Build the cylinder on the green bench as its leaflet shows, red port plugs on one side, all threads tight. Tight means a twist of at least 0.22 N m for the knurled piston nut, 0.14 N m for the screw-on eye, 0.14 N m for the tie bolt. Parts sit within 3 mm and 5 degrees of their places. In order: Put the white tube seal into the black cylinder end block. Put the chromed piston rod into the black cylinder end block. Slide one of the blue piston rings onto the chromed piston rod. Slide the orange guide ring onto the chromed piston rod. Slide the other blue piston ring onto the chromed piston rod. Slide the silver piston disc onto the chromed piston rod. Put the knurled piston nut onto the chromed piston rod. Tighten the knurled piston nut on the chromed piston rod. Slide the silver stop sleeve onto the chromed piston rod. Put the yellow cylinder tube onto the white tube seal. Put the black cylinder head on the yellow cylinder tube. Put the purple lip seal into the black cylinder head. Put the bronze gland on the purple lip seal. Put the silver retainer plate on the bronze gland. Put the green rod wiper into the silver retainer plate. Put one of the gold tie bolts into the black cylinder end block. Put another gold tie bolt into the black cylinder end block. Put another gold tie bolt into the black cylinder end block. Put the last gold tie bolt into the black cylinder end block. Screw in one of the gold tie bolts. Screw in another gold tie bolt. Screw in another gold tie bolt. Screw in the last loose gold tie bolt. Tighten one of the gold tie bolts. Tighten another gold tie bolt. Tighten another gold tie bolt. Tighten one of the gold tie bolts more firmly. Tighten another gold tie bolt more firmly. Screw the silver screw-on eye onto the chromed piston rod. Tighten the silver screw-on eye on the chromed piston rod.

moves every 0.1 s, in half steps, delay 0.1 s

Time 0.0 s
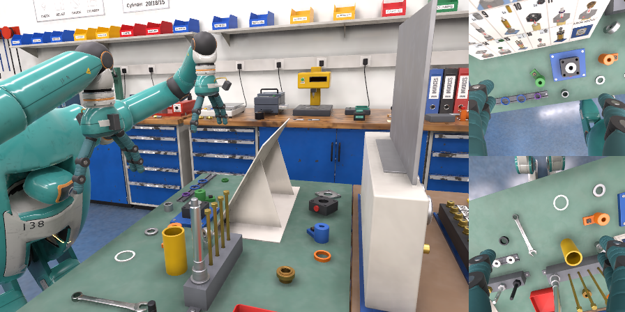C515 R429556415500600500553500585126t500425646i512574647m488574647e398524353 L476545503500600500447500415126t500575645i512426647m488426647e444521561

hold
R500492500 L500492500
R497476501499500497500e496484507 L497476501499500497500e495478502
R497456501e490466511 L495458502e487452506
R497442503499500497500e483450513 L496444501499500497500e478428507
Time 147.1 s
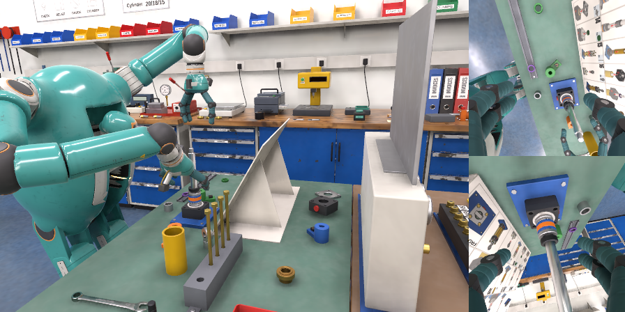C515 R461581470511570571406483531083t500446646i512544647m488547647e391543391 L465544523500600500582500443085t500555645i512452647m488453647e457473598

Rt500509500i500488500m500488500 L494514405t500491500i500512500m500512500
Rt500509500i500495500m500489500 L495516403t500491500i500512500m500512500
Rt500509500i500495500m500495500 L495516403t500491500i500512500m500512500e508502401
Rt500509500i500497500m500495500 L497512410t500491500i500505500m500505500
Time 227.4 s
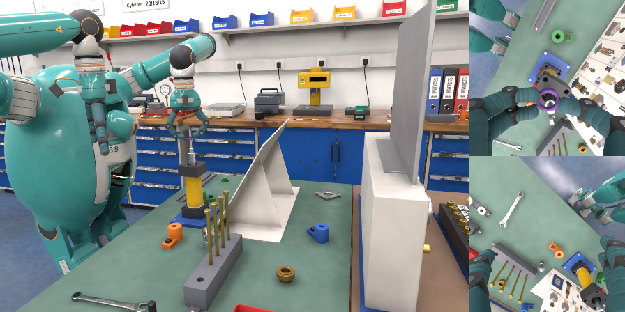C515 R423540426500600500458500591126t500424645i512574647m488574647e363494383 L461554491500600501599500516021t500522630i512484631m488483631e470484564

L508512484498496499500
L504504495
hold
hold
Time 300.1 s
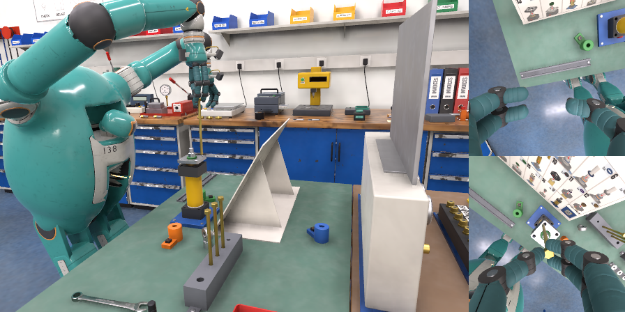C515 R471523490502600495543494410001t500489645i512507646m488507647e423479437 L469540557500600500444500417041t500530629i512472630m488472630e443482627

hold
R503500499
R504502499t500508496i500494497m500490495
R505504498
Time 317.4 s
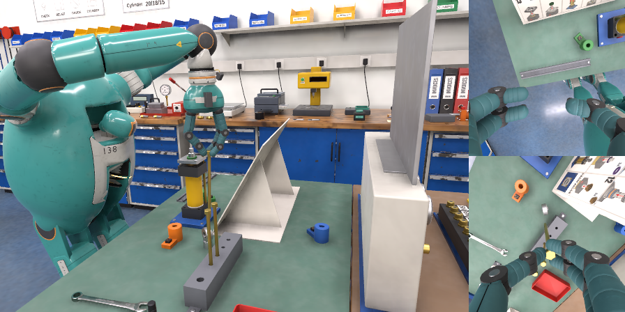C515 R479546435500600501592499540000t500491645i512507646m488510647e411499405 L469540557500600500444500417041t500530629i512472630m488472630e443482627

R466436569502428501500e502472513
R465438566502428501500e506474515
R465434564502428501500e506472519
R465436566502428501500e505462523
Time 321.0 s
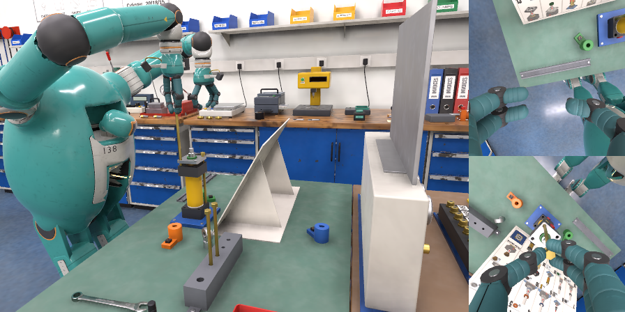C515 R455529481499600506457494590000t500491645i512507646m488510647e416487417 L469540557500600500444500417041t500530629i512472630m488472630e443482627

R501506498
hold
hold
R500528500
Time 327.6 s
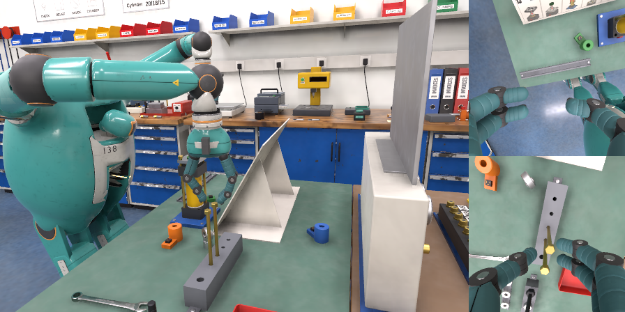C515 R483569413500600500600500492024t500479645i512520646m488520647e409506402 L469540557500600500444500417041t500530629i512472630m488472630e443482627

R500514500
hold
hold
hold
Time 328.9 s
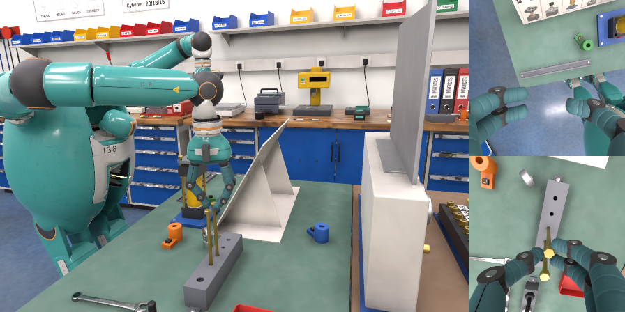C515 R483571413500600500600500492007t500488646i512513646m488510647e409507402 L469540557500600500444500417041t500530629i512472630m488472630e443482627

Rt500501500i500499500m500499500
Rt500504498i500497499m500497499
Rt500508495i500495497m500494496
Rt500511495i500493497m500492496
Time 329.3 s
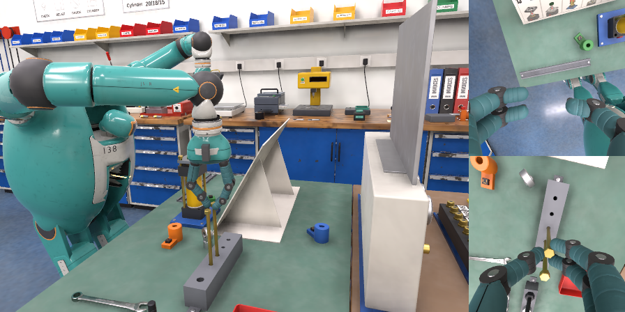C515 R483571413500600500600500492004t500489646i512512647m488509647e409507402 L469540557500600500444500417041t500530629i512472630m488472630e443482627

hold
Ri500494498m500492497
hold
Rt500507497i500495498m500493497
Rt500505498i500496499m500495498
R500498500
R500492500
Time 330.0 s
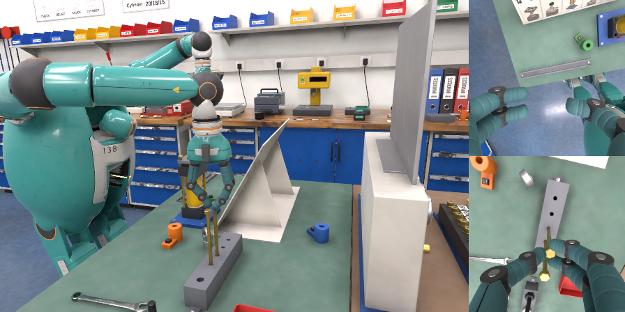C515 R483571413500600500600500492001t500491645i512511646m488508646e409507402 L469540557500600500444500417041t500530629i512472630m488472630e443482627

R502486501
R502478501
R501474503
R500466500
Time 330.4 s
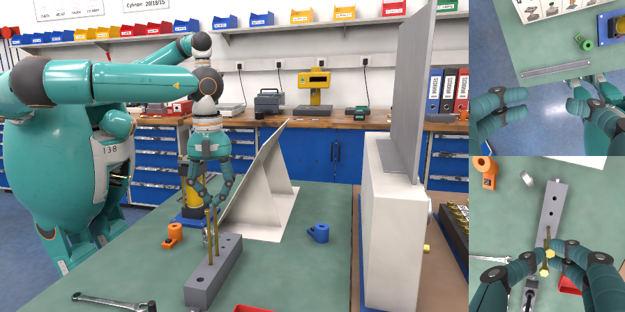C515 R483569413500600500600500492002t500491645i512511646m488508646e409506402 L469540557500600500444500417041t500530629i512472630m488472630e443482627

R500460500t500508497i500495498m500493497
R501454503t500509496i500494498
R497452508500498500500m500492497
R495438515500494500500t500509496i500493497e497464508
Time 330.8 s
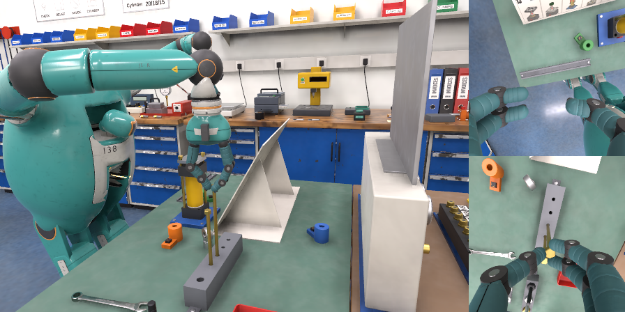C515 R483560413500600500600500492001t500491645i512511646m488508646e409502403 L469540557500600500444500417041t500530629i512472630m488472630e443482627

R493424521500492500500
R493412527500490500500
R492406529500488500500
R492402529500488500500
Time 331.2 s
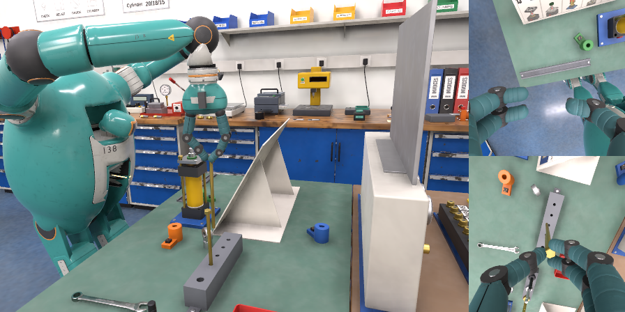C515 R482544417501600500600499498001t500491645i512510646m488508646e408494405 L469540557500600500444500417041t500530629i512472630m488472630e443482627

R492402531500488500500
R492400531500488500500e502450530
R489402532500490500500e502450532
R484410547500488500500e502456532
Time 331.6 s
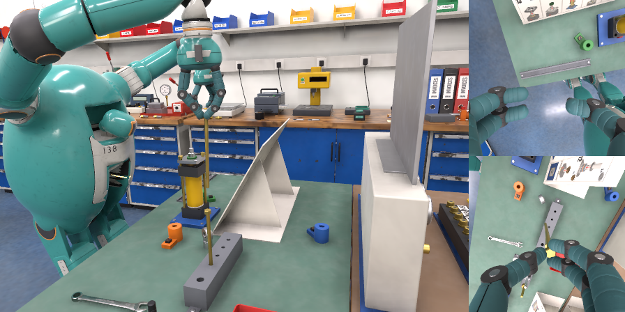C515 R480522424501600500600499507000t500491645i512510646m488507646e409484410 L469540557500600500444500417041t500530629i512472630m488472630e443482627

R480426565502486501500e495454532
R474452582501486498500e490458522
R470480595501488498500e491472514
R468494599500488500500
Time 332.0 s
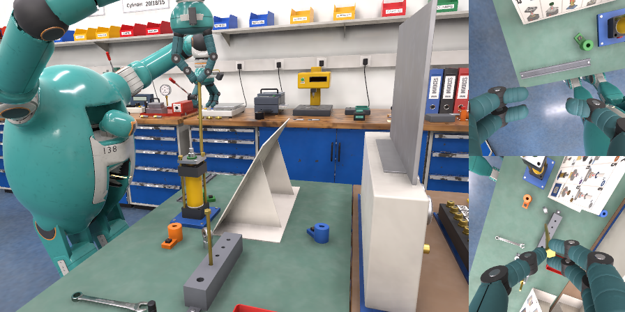C515 R476506438502600501598498517000t500491645i512510646m488507646e408474416 L469540557500600500444500417041t500530629i512472630m488472630e443482627

R468496599500488500500
R468498599502490501500
R468496601503490499500
R468498601501488498500e510482533
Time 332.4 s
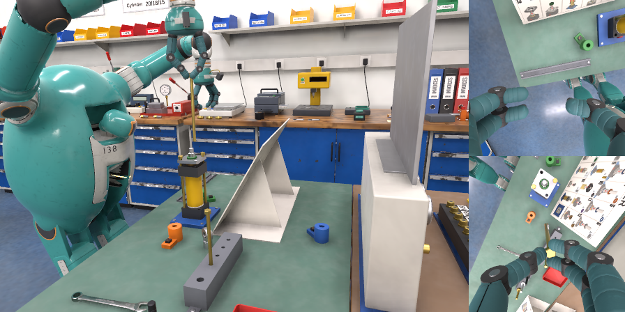C515 R469505460502600501597497526000t500491645i512510646m488507646e409471420 L469540557500600500444500417041t500530629i512472630m488472630e443482627

R468498601500488500500e510480539
R468502599502488501500e515484543
R472510594503488499500
R481540569501488498500
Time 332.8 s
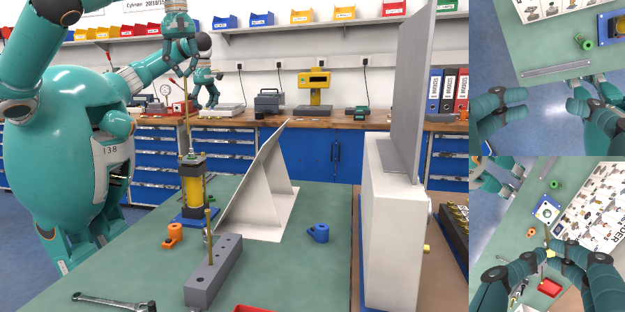C515 R462505483503600501594497535000t500491645i512510646m488507646e411467429 L469540557500600500444500417041t500530629i512472630m488472630e443482627

R491570539500488500500
R497572516502490501500
R499554504
R499528502
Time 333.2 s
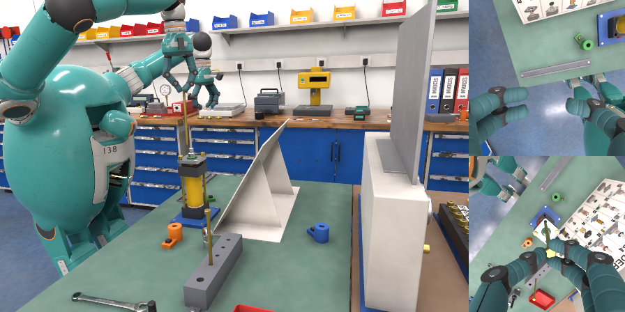C515 R459516493504600501591496542000t500491645i512510646m488507646e416471431 L469540557500600500444500417041t500530629i512472630m488472630e443482627

hold
R500500500500498500500
hold
hold
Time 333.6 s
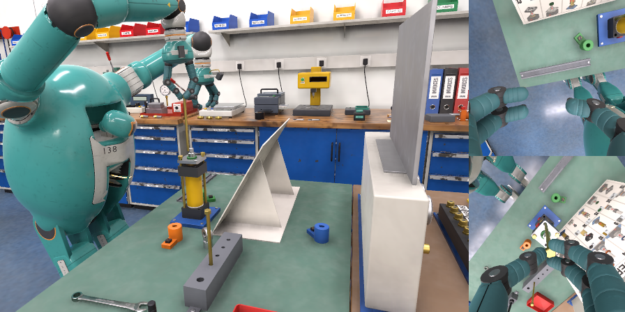C515 R459521493504600502590496543000t500491645i512510646m488507646e416473430 L469540557500600500444500417041t500530629i512472630m488472630e443482627

hold
hold
R497502501
R498504499
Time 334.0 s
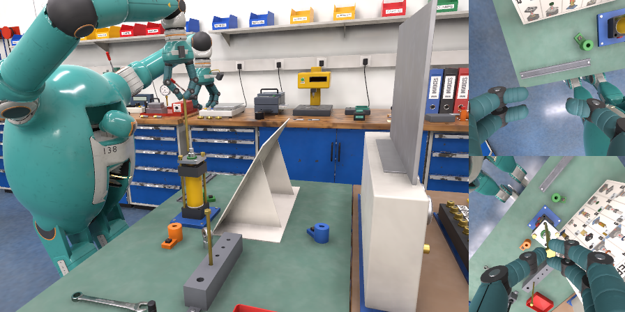C515 R459521493504600502590496543000t500491645i512510646m488507646e416473430 L469540557500600500444500417041t500530629i512472630m488472630e443482627

R500506500499500497500
R500506500
R498506499
R498506499e496494501
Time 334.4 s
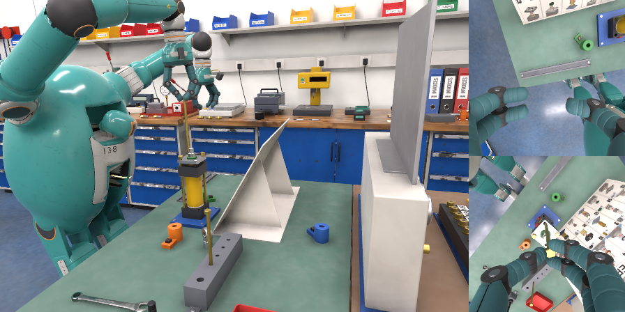C515 R459522493505600501590495544000t500491645i512510646m488507646e416473430 L469540557500600500444500417041t500530629i512472630m488472630e443482627

R500508500498500499500e497496501
R500508500
R498512499
R498510499
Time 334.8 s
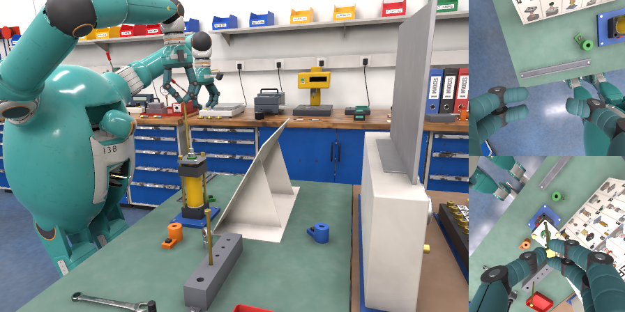C515 R458524493505600501590495544000t500491645i512510646m488507646e416473430 L469540557500600500444500417041t500530629i512472630m488472630e443482627

R500510500
R500510500
R500510500
R500512500
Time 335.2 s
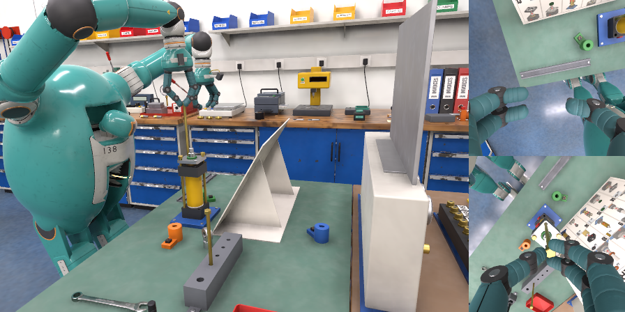C515 R458526493505600500590495544000t500491645i512510646m488507646e416474429 L469540557500600500444500417041t500530629i512472630m488472630e443482627

R498512499
R498510499
R500510500
R500510500
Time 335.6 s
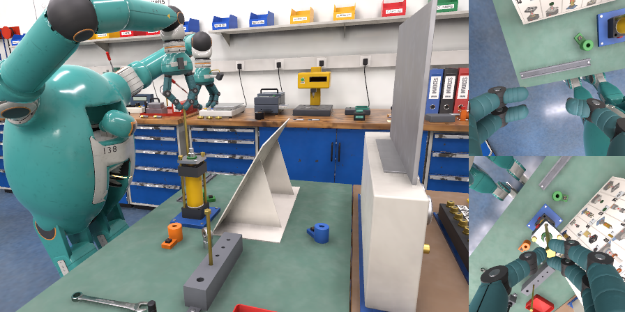C515 R458529493505600501590495544000t500491645i512510646m488507646e417475428 L469540557500600500444500417041t500530629i512472630m488472630e443482627

hold
Rm500492496
hold
hold
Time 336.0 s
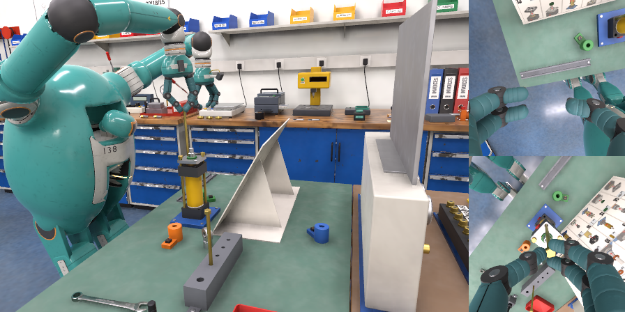C515 R458530493505600500590495544000t500491645i512510646m488507646e417476428 L469540557500600500444500417041t500530629i512472630m488472630e443482627

R502526501
R501556503
R501570503e512526496
R501570503e510526495
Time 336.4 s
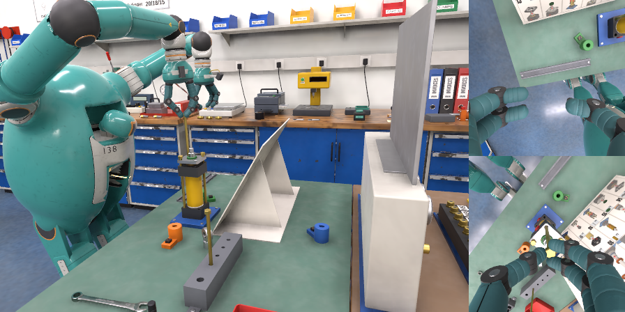C515 R458536493505600500590495544000t500491645i512510646m488506646e419479428 L469540557500600500444500417041t500530629i512472630m488472630e443482627

R500570500e512530496
R501570498e513532494
R501558498e510528495
R501544498e508520496
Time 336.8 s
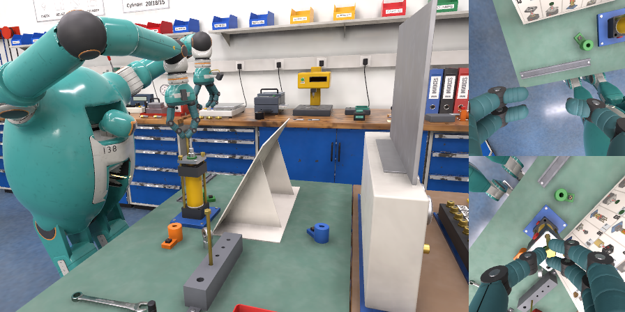C515 R458552493505600500590495544000t500491645i512510646m488506646e421485427 L469540557500600500444500417041t500530629i512472630m488472630e443482627

R500530500
R498522499
R500514500
R500512500
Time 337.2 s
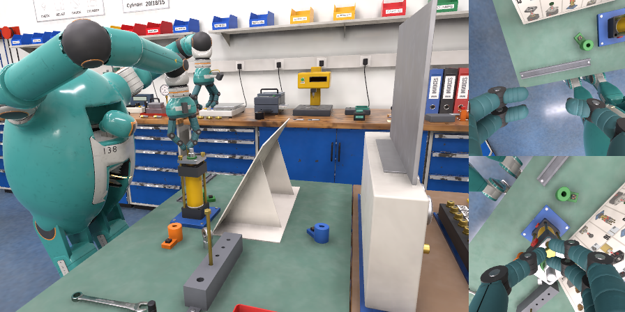C515 R458559493505600500590495544000t500491645i512510646m488506646e423489427 L469540557500600500444500417041t500530629i512472630m488472630e443482627

R499510502
R499508502
hold
hold
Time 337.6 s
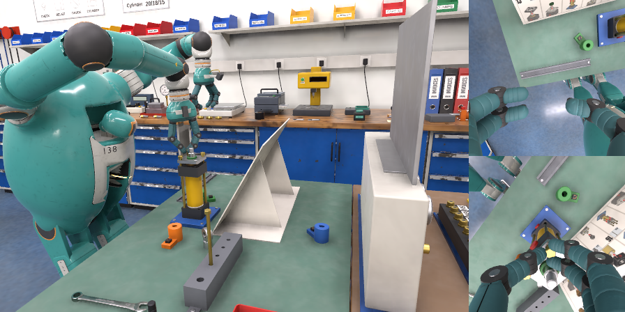C515 R458562493505600500590495544000t500491645i512510646m488506646e423490427 L469540557500600500444500417041t500530629i512472630m488472630e443482627

Rt500506497i500495498m500495498
Rt500502499i500498499m500498499
Rt500499500i500501500m500501500
Rt500498500i500502500m500502500
Rt500497500i500504500m500503500
Rt500496500i500504500m500505500
Rt500490500i500509500m500512500
Ri500506501m500510501
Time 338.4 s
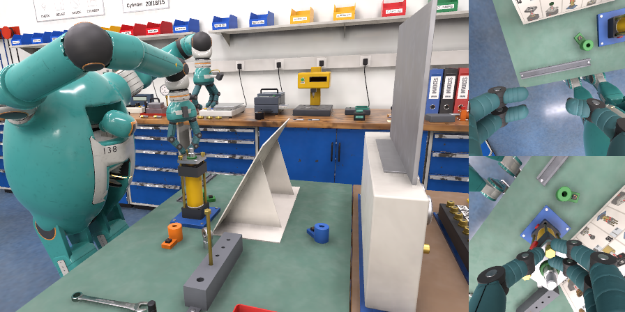C515 R458562493505600501590495544007t500488645i512514646m488509646e423490427 L469540557500600500444500417041t500530629i512472630m488472630e443482627

hold
R501500498
Rm500502500
hold
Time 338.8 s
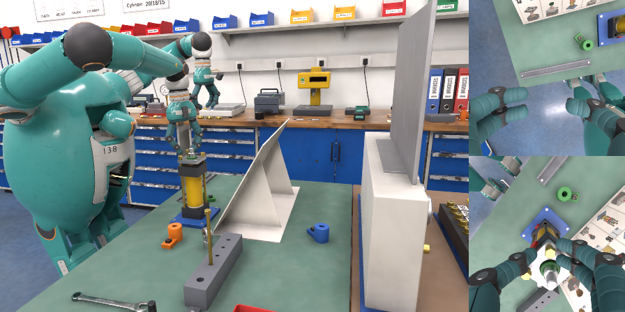C515 R458562493505600501590495544023t500479645i512520647m488519647e423490427 L469540557500600500444500417041t500530629i512472630m488472630e443482627

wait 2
R499498502t500504500i500495500m500495500
hold
Ri500495500
Rt500504501i500495500m500495500
